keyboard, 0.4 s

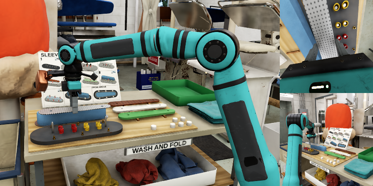R -257 389 1049, 0 100 1, 37 1 -93, 56. Base. Camera 490, 1 29 96, 100 -4 0

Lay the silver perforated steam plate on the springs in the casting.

> d16 f5 s40 x8
